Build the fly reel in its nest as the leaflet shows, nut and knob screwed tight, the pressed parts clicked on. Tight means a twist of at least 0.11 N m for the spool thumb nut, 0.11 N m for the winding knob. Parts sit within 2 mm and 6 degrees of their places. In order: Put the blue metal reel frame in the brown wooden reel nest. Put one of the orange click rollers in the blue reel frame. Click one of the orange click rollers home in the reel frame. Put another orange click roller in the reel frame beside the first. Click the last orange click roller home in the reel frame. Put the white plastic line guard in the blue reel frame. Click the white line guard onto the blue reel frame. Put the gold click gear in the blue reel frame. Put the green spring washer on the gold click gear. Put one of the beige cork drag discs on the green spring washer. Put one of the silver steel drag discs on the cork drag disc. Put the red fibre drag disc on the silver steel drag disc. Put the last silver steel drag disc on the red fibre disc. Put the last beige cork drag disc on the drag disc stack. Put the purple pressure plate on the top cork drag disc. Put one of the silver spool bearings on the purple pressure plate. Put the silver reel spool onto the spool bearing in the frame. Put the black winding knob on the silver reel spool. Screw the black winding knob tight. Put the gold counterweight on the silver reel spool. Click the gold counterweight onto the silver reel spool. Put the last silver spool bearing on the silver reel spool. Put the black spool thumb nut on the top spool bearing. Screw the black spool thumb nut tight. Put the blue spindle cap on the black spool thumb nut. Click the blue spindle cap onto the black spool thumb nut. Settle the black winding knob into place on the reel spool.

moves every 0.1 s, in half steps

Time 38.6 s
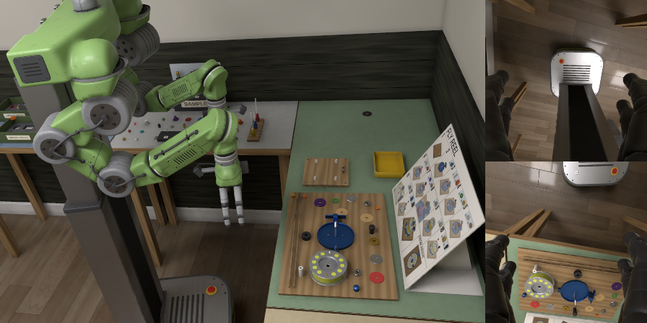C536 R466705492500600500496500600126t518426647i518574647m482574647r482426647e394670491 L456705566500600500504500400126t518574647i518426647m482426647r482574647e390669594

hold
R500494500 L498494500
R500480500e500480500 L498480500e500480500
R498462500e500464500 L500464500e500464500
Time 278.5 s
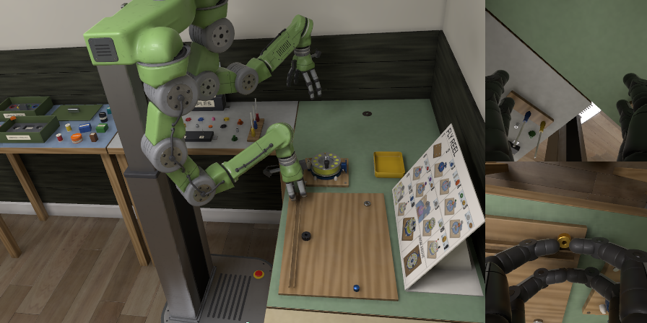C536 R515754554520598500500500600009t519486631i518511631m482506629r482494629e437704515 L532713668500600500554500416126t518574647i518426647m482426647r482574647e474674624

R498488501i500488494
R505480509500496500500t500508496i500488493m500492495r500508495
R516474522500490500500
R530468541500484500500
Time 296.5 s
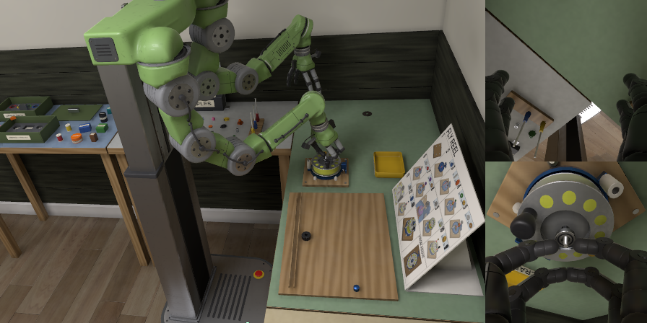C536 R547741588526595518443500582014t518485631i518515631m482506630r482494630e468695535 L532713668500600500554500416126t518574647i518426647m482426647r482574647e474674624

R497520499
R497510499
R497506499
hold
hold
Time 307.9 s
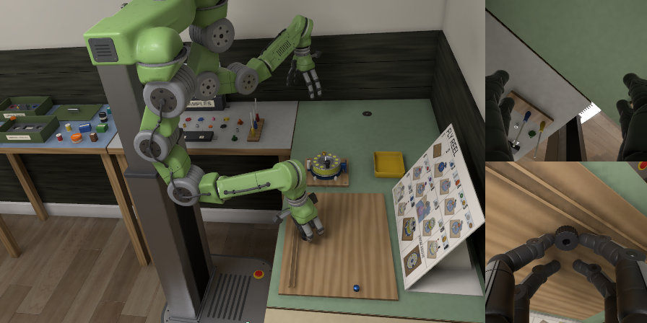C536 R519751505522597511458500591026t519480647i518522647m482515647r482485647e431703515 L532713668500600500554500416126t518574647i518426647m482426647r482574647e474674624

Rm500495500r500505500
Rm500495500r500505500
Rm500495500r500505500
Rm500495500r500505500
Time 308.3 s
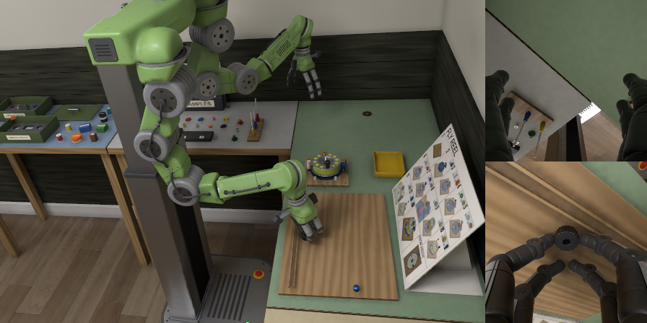C536 R519751505522597511458500591026t519480647i518522646m482509647r482491647e431703515 L532713668500600500554500416126t518574647i518426647m482426647r482574647e474674624

Rm500495500r500505500
Rt500505499i500495499m500495498r500505498
Rt500512496i500485495m500487493r500513493
Rt500517493i500477491m500479487r500521487
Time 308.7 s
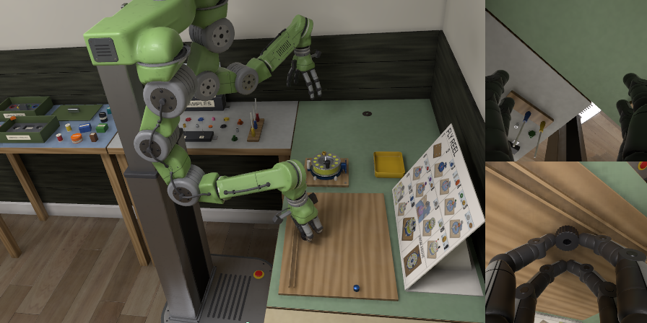C536 R519751505522597511458500591022t519482647i518521646m482506646r482495646e431703515 L532713668500600500554500416126t518574647i518426647m482426647r482574647e474674624

Rt500517493i500475490m500478487r500522487
Rt500517493i500475490
Rm500478488r500522488
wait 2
R499490503
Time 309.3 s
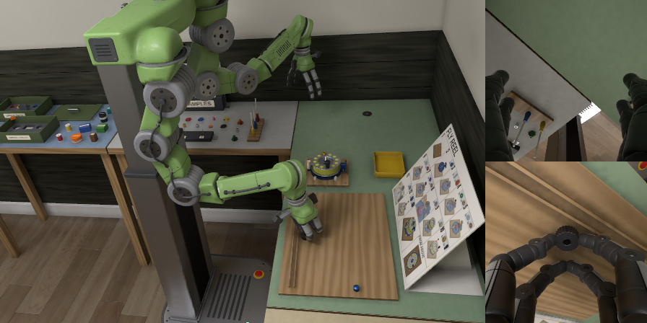C536 R519751505522597511458500591021t519483646i518520646m482505645r482495646e431703515 L532713668500600500554500416126t518574647i518426647m482426647r482574647e474674624

R500482506
R506480523500496500500
R513482544500492500500
R520478567500490500500
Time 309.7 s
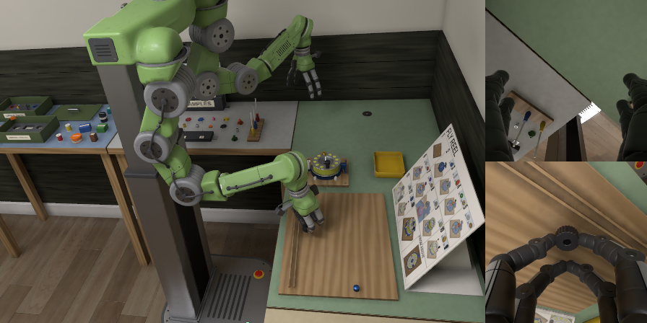C536 R521747510522597511455500590021t519483646i518520646m482505645r482495646e433703514 L532713668500600500554500416126t518574647i518426647m482426647r482574647e474674624

R525474582500488500500
R529470594500486500500
R531468599502484499500
R531466601502484499500
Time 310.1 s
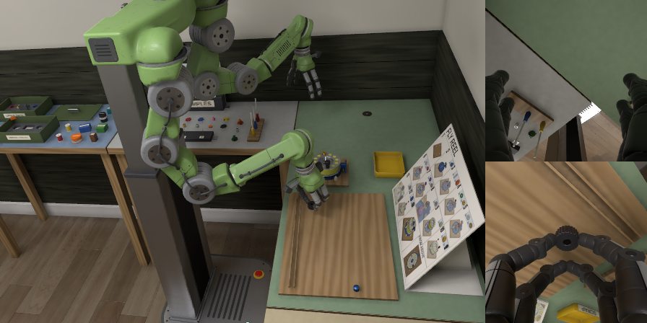C536 R528741532520597513446500584021t519483646i518520646m482505645r482495646e440702514 L533713668500600500554500416126t518574647i518426647m482426647r482574647e474674624

R531466601502484499500
R530466602502484499500
R530466602502484499500
R532466603502484499500
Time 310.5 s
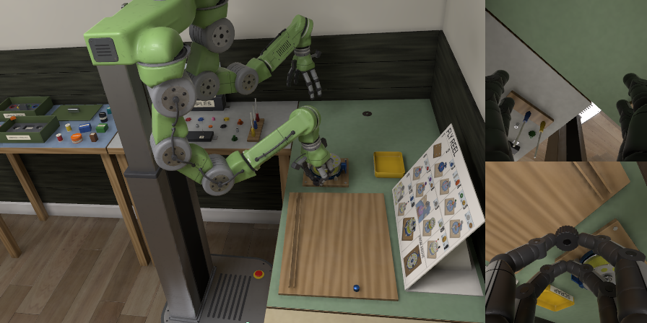C536 R534734554519597515437501577021t519483646i518520646m482505645r482495646e452700519 L532713668500600500554500416126t518574647i518426647m482426647r482574647e474674624

R532466603502484499500
R531466601502484499500
R531468599502484499500
R530476597502486499500
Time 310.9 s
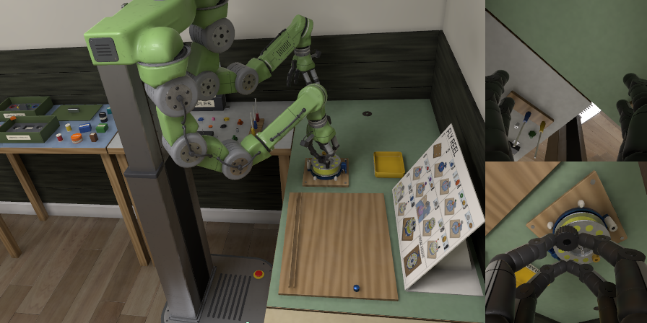C536 R541728576517597517428500570021t519483646i518520646m482505645r482495646e465694529 L533713668500600500554500416126t518574647i518426647m482426647r482574647e474674624

R528488592502486499500
R520510565502490499500
R511526532504494499500
R503522509
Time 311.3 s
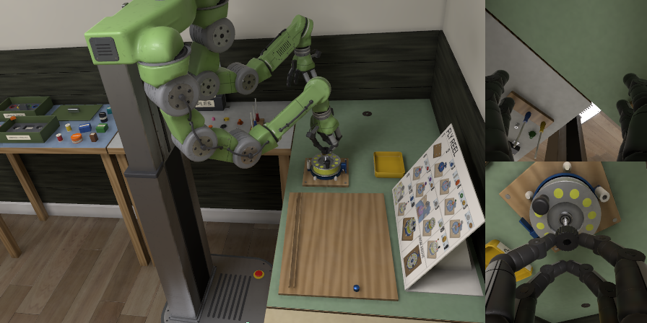C536 R545731588515597518424500565021t519483646i518520646m482505645r482495646e472691537 L533713668500600500554500416126t518574647i518426647m482426647r482574647e474674624

hold
hold
hold
R499508496
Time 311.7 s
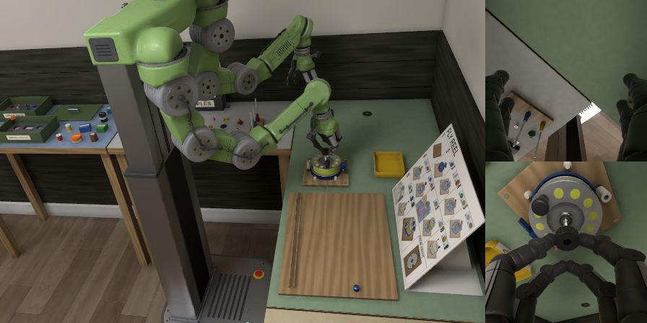C536 R545731588516597519424500565021t519483646i518520646m482505645r482495646e472691537 L532713668500600500554500416126t518574647i518426647m482426647r482574647e474674624

R498518494
R497520492
R496516495
R497514497
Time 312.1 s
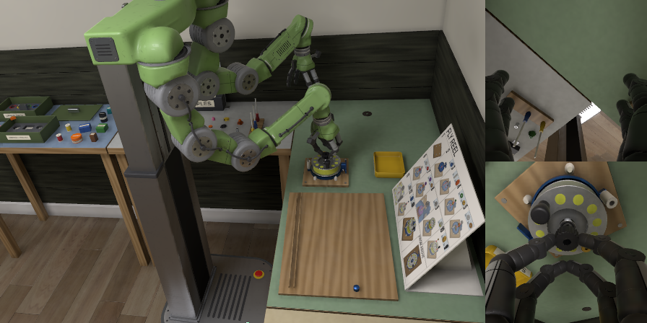C536 R545735587516597519424499565021t519483646i518520646m482505645r482495646e471692536 L532713668500600500554500416126t518574647i518426647m482426647r482574647e474674624

R497514499
R497514499
R497514499
R497510499
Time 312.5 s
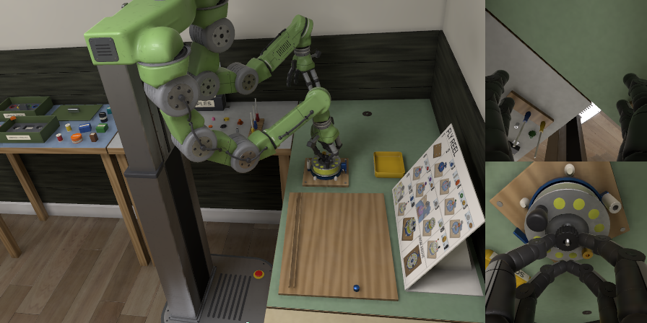C536 R545738587516597519424500565021t519483646i518520646m482505645r482495646e471693535 L532713668500600500554500416126t518574647i518426647m482426647r482574647e474674624

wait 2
Rt500509497i500487496m500488495r500512495
Rt500501500i500499500m500499500r500501500
Rt500499500i500501500m500501500r500499500
Rt500498500i500501500m500501500r500499500
Ri500501499m500502499r500498499
Rt500497499i500502499m500502499r500498499
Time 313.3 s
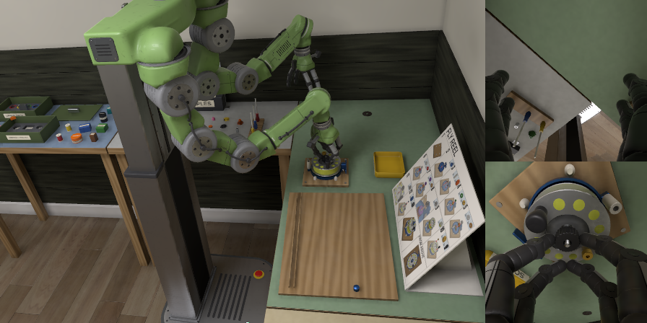C536 R545739587516597519424500565026t519480647i518523646m482508646r482493646e471693535 L532713668500600500554500416126t518574647i518426647m482426647r482574647e474674624

Rt500492500i500508500m500512500r500488500
Rt500494500m500515501r500484501
Rt500497500i500504501m500513501
Rt500501500i500500501
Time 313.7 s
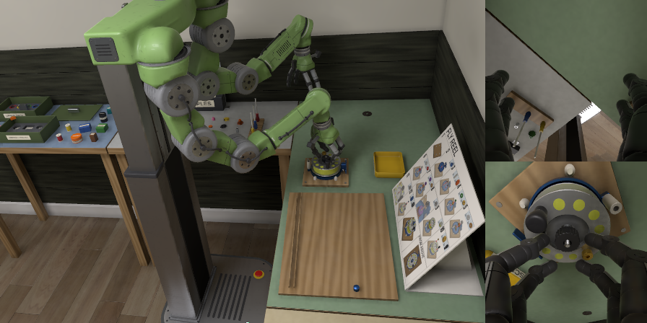C536 R545739587516597519424500565039t519474646i518529646m482519646r482481646e471693535 L532713668500600500554500416126t518574647i518426647m482426647r482574647e474674624

R497492499498500501500i500497500m500504500
R497480499496500501500i500496500m500502500
R497478499494500502500t500504500i500495500m500495500r500505500
R495488497491500505500t500505500i500495500m500495500
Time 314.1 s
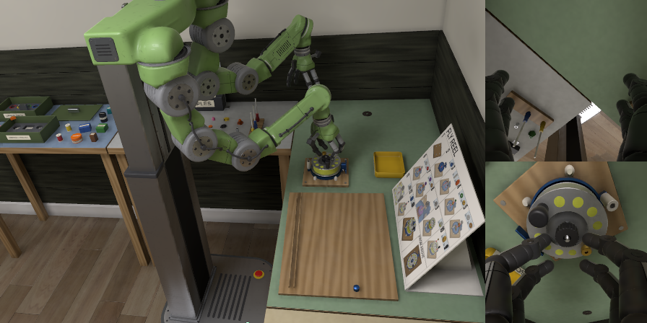C536 R545736587515597517424500565034t519476646i518526647m482523647r482477647e472692536 L532713668500600500554500416126t518574647i518426647m482426647r482574647e474674624

R495496497487500506500i500495500m500495500r500505500
R495498497485500507500t500505500i500495500m500495500r500505500
R495502497485500507500t500504500i500495500m500495500r500505500
R495500497485502507500t500504500i500495500m500495500r500505500
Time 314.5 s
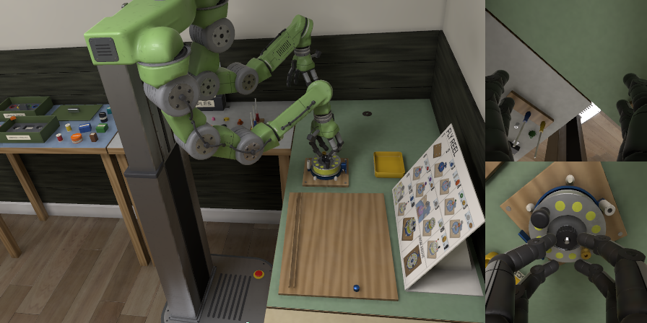C536 R544736586510599507424503565021t519483646i518520647m482517647r482484647e475689540 L533713668500600500554500416126t518574647i518426647m482426647r482574647e474674624

R492500496486502509500t500504500i500495500m500495500r500506500
R492500496488500508500t500504500i500495500m500495500r500505500
R492502496487500506500t500504500i500495500m500495500r500506500
R494502496485500507500t500504500i500495500m500495500r500506500
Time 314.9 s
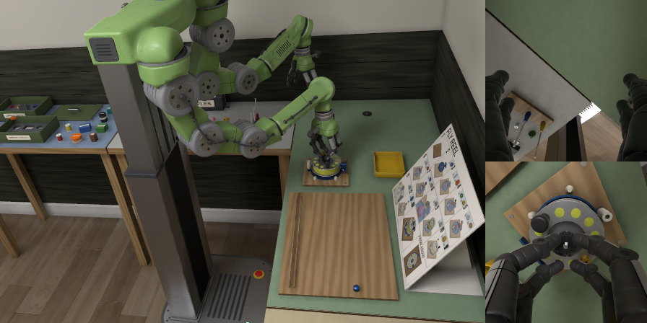C536 R543737586505600498424505565011t519488646i518514647m482511647r482490647e477686543 L532713668500600500554500416126t518574647i518426647m482426647r482574647e474674624

R495500497487500506500t500504500i500495500m500495500r500506500
R495498497489500506500t500504500i500495500m500495500
R495498497491500503500t500504501i500495500m500496500
Rt500504500i500494500
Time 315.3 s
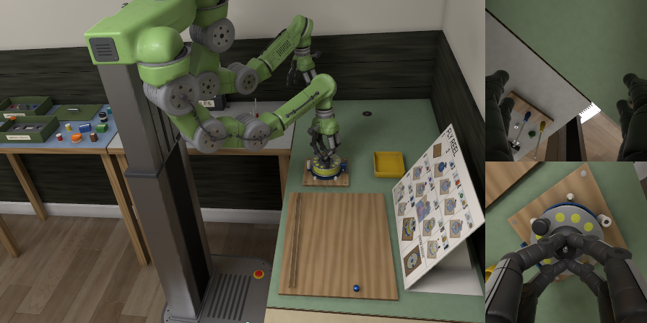C536 R542737585501600490424507565001t519492646i518509647m482508647r482494648e480682546 L533713668500600500554500416126t518574647i518426647m482426647r482574647e474674624

Rt500503499i500494498m500492497r500508497
Rt500511494i500483491m500481490r500519490
Rt500514493i500480489m500478488r500521488
Rt500506497i500491496m500489495r500511495
Rt500502499i500496498m500494497r500505497
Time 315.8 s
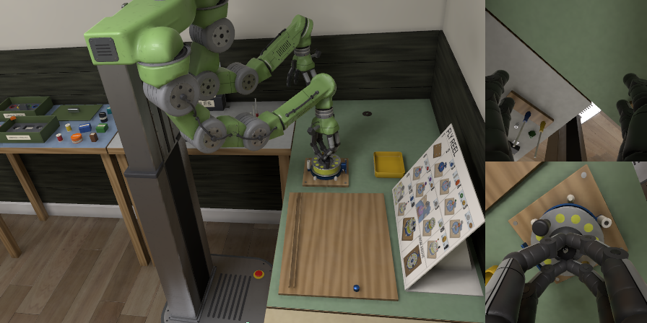C536 R542737585500599489424508565000t519494646i518506646m482506647r482495647e480682547 L532713668500600500554500416126t518574647i518426647m482426647r482574647e474674624

R497498499501478504500
R498500501503438508500i500496498m500494497
R497500499501408510500m500495497r500506497
R499498498501396510500t500502499m500494498r500508498
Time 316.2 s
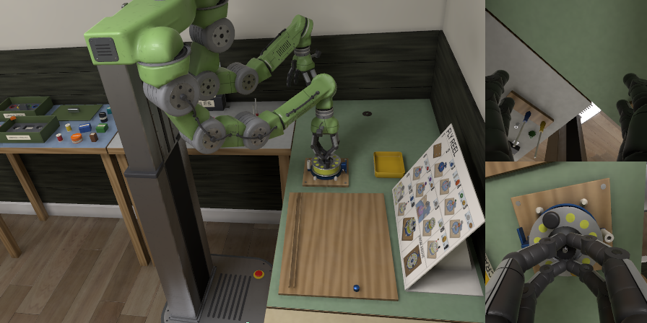C536 R542737585500599489403502523000t519494646i518507647m482506647r482494647e480681546 L532713668500600500554500416126t518574647i518426647m482426647r482574647e474674624

R499498498499394511500t500511495i500483492m500483491r500518491
R497500499499394511500t500519489i500471483m500471482r500529482
R498498501501394510500t500522486i500466477m500465476r500536475
R498498501502394512500r500533477
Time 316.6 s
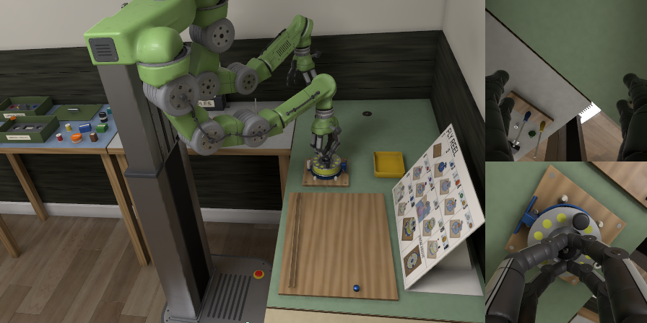C536 R542737585500599489410495457000t519497645i518506646m482505646r482496646e480679546 L532713668500600500554500416126t518574647i518426647m482426647r482574647e474674624

R498498501501394510500r500533477
R498498501501394510500m500466477
R497500499499394511500t499521487m500465477r500534477
R497498499499394511500
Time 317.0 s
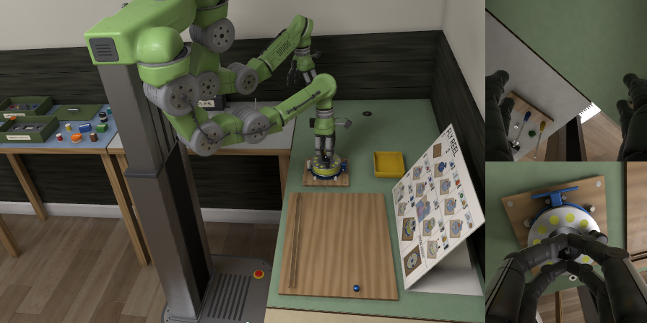C536 R542737585500599489475489404000t519497645i518506646m482505646r482496646e480676546 L532713668500600500554500416126t518574647i518426647m482426647r482574647e474674624

R497498499501394510500
R497498499502394512500t500521487
R497498497502396512500
R499498496501396510500t500518489i500470481m500470480r500530480
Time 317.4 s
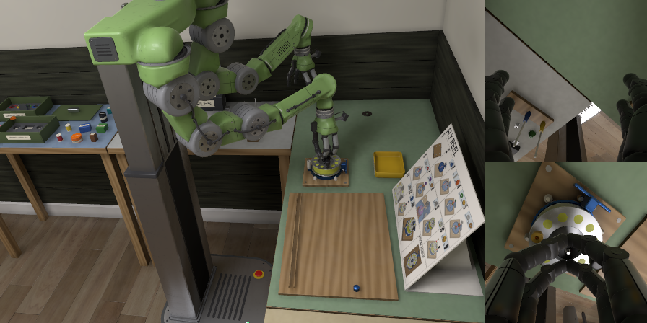C536 R542737585499599490549491413000t518497645i518506646m482505646r482495646e480673546 L532713668500600500554500416126t518574647i518426647m482426647r482574647e474674624

R499498498499394511500t500511493i500479488m500478487r500521487
R500498500499394511500t500504497i500489495m500488494r500511494
R497502499501418508500t500499500i500498499m500497498r500503498
R499510498501458504500t500499500e502484499 Le503502501
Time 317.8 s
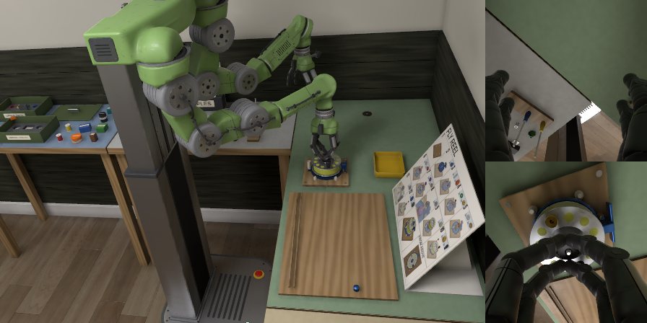C536 R542737585500599489592496461000t518494646i518506646m482504645r482492647e480670546 L532713668500600500554500416126t518574647i518426647m482426647r482574647e474674624

R499514498501512497500m500499499
R500512500500564494500t500501499r500506497
R498512501499598490500
R499510498501612489500
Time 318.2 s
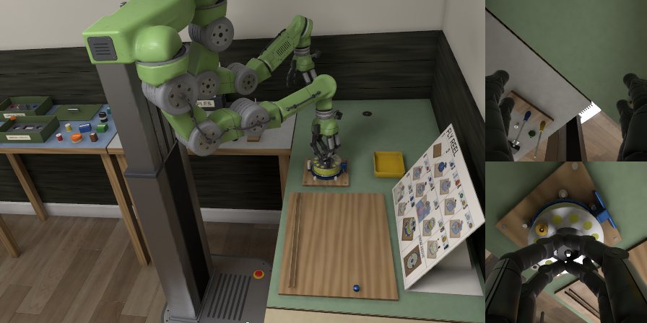C536 R542738585500599489564491423000t518492646i518504645m482505645r482493646e480670547 L532713668500600500554500416126t518574647i518426647m482426647r482574647e474675624

R497508499501612489500t500502499i500501500
R497508497500612487500r500504498
R497510497500612487500
R497508497500614487500
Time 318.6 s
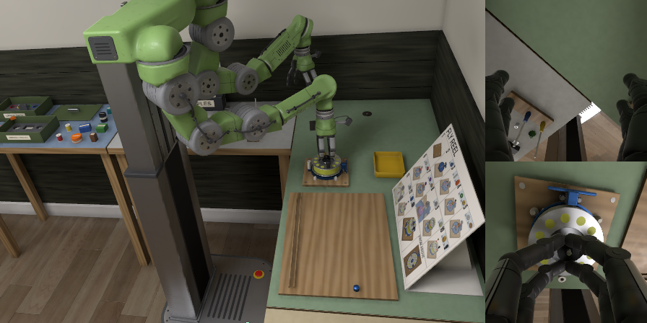C536 R543738585500599490489490401000t518492645i518506645m482505645r482492646e480673546 L532713668500600500554500416126t518574647i518426647m482426647r482574647e474675624

R494508496501614489500i500499500
R494508496501612489500
R495508497499612490500t500502499i500498500m500499500
R493508498498614488500
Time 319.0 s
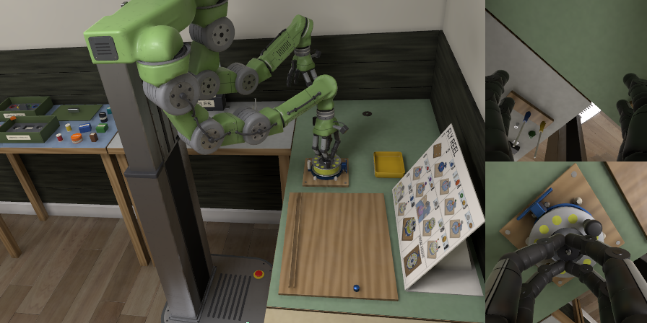C536 R543738585500599490428493431000t518492645i518506645m482504644r482492646e480677546 L533713668500600500554500416126t518574647i518426647m482426647r482574647e474675624

R493508498498614488500
R491508499501612489500
R493508498501612489500
R493508498499614490500
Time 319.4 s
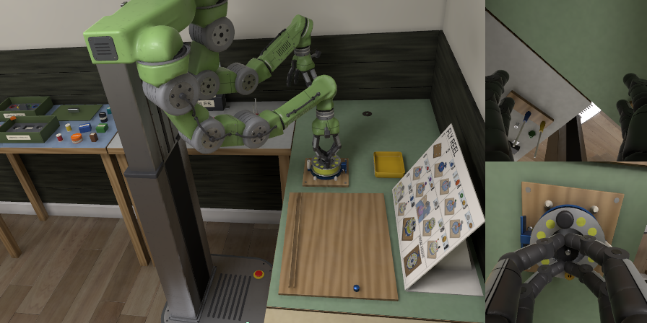C536 R543738585500599490401502514000t518492645i518505645m482504644r482492646e480680546 L532713668500600500554500416126t518574647i518426647m482426647r482574647e474675624

R494508500499614490500r500504498
R494508500499612490500
R494508500501612489500m500501500
R496508499500612487500m500501501
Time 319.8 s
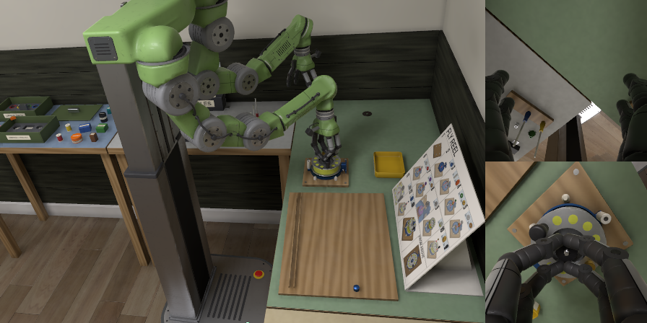C536 R543738585500599490433508574000t518491645i518504644m482503644r482491646e480682546 L532713668500600500554500416126t518574647i518426647m482426647r482574647e474675624

R496508501500612487500i500501500
R496508501501612489500t500503499i500502501
R498508501501612489500t500503499m500501501
R497506499499614490500t500503499
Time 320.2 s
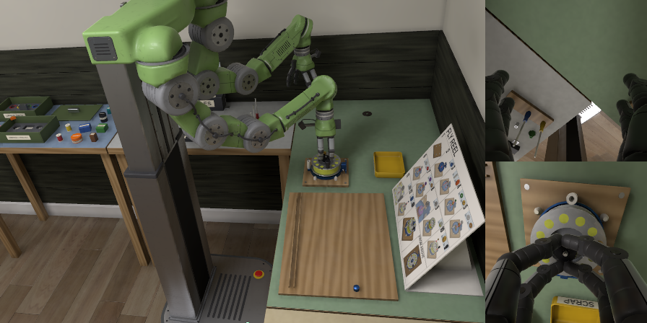C536 R542738585500599490507510599000t518490646i518502643m482503644r482491646e480684546 L532713668500600500554500416126t518574647i518426647m482426647r482574647e474675624

R497506499498614488500t500508497i500497499m500495498r500511495
R497506499500612487500t500517492i500485492m500482490r500524487
R497506499500612487500t500525486i500474483m500471480r500535477
R497506497500612487500t500524486i500472481m500470480
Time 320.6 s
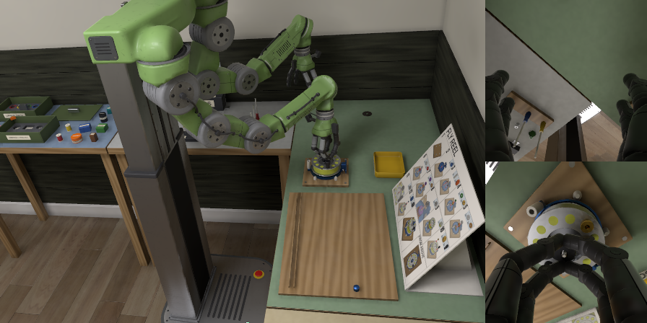C536 R543738585500599489582506556000t519493645i518502644m482503643r482494645e481685547 L532713668500600500554500416126t518574647i518426647m482426647r482574647e474675624

R495504497500612487500t500498501i500505503m500506503r500498501
R495504497501614489500t500501501i500503503m500502503r500501501
R496500499501590491500t500491502i500514504m500512503r500491502
R494494500501546496500t500490501i500515503m500509501r500490501
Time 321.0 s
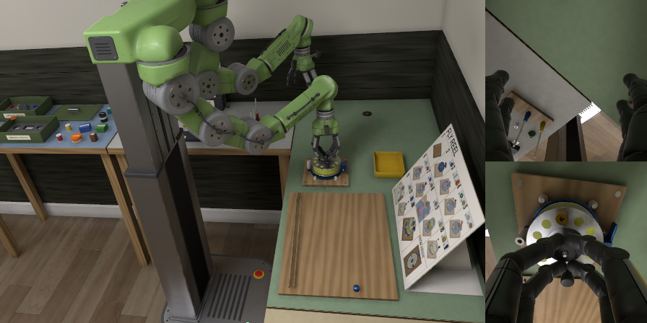C536 R543738585500599490600499492004t519489647i518508646m482510647r482492646e481686547 L532713668500600500554500416126t518574647i518426647m482426647r482574647e474675624

R494490502t500491501i500514502r500489501
R496492499500504500500t500498500i500505500m500503500
Ri500500499r500499500
Rt500502500i500498500m500499500r500502500
Ri500498500m500499500
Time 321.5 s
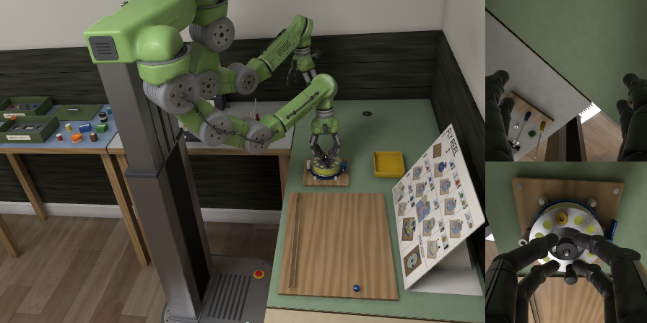C536 R542737585499599490599499490015t519485647i518516646m482515647r482484647e481686547 L532713668500600500554500416126t518574647i518426647m482426647r482574647e474675624

R499498498501476502500t500505500i500495500m500495500r500505500
R499498498499434504500t500506500i500495500m500495500r500505500
R497500497499404509500t500506500i500495500m500495500r500505500
R497498497499392511500t500506500i500495500m500494500r500505500
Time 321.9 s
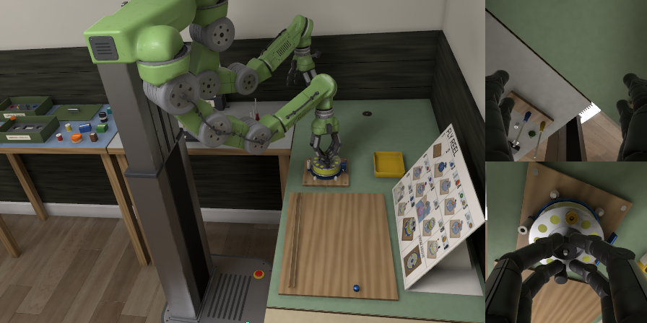C536 R542737585500599489596503529004t519491647i518511647m482510647r482489647e480686547 L533713668500600500554500416126t518574647i518426647m482426647r482574647e474675624

R497498499499390511500t500505500i500495500m500495500r500505500
R497500499499390511500i500495500m500495500r500505500
R497498499500390513500t500504498i500494498m500495498r500505498
R497498499500390513500t500512494i500483492m500483492r500517492
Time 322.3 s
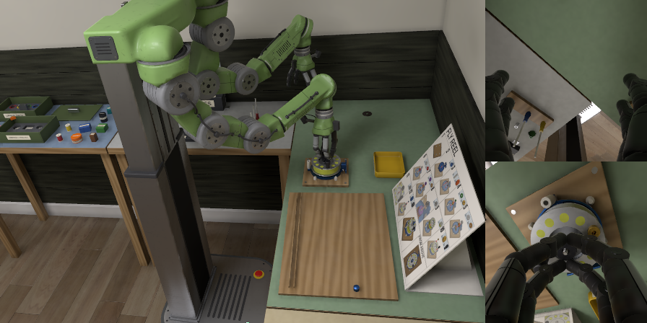C536 R542737585500599489546510588000t519495647i518508647m482506647r482493647e480685546 L532713668500600500554500416126t518574647i518426647m482426647r482574647e474675624

R499498498499390511500t500506497i500492496m500492496r500508496
R497498499499390511500t500504499i500494498m500494498r500505498
R497498499500390513500
R497500499500392513500t500504498i500495498m500495498
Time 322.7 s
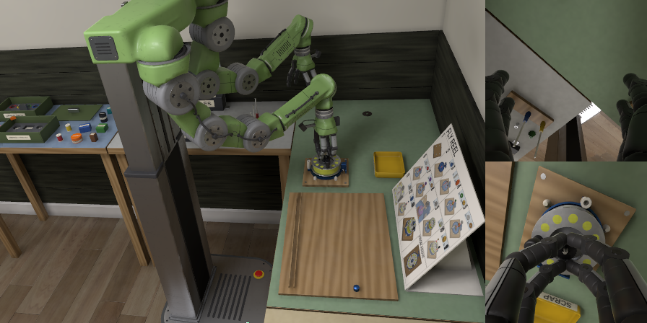C536 R542737585500599489468510594000t519495647i518507647m482505647r482493647e480683546 L532713668500600500554500416126t518574647i518426647m482426647r482574647e474675624

R499498498499390511500t500503498m500496498r500504498
R497498499499390511500
R497498497499390511500m500495497r500505497
R497498499499390511500
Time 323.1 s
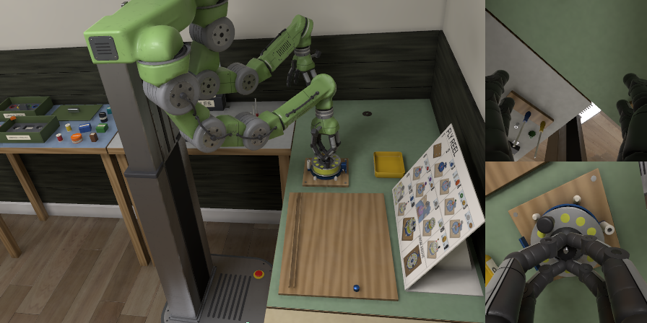C536 R542737585500599489414506551000t519495647i518507647m482506647r482493647e480681546 L532713668500600500554500416126t518574647i518426647m482426647r482574647e474675624

R497498499500390513500r500505498
R497500499500390513500
R497500497499390511500
R497498499499390511500
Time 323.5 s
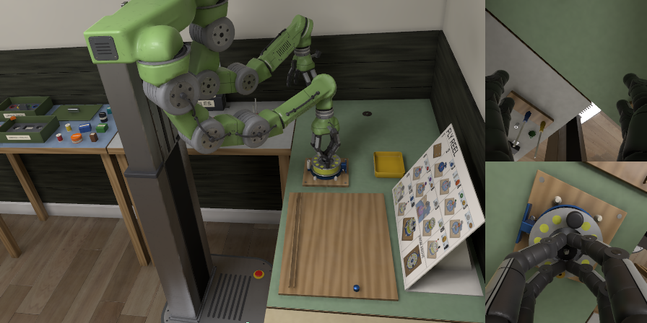C536 R542737585500599489406497465000t519495647i518507647m482505646r482493646e480679546 L533713668500600500554500416126t518574647i518426647m482426647r482574647e474675624

R497498499499390511500m500496498
R497498499500390513500r500504498
R497498499499390511500t500503498i500496497
R497498499499390511500
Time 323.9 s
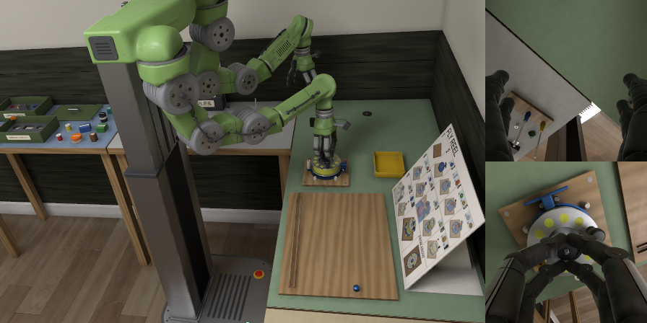C536 R542737585500599489451490413000t519495647i518507647m482506646r482493646e480676546 L532713668500600500554500416126t518574647i518426647m482426647r482574647e474675624

R497500499500392513500i500496498
R497498499500392513500
R499498498501390510500
R497498497499390511500
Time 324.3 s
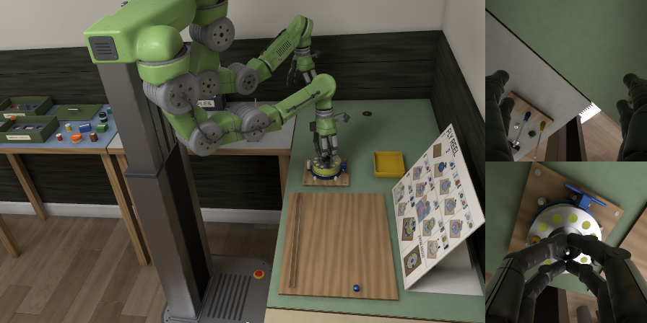C536 R542737585501599489538490408000t519495646i518508646m482505646r482493646e479673546 L532713668500600500554500416126t518574647i518426647m482426647r482574647e474675624

R499498496499390511500
R497498499500390513500
R497504499499414511500
R497510499499456504500
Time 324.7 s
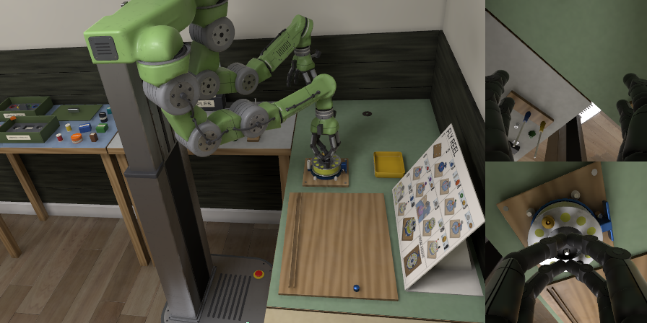C536 R542737585500599489590495457000t519495646i518508646m482506646r482493646e480670546 L532713668500600500554500416126t518574647i518426647m482426647r482574647e474675624

R499512496501512497500t500502498
R497508497502566493500t500506497i500490496m500491496r500510496
R495508497501600491500t500516492i500477488m500479488r500522488
R497506499501610489500t500524486i500467478m500467478r500532479
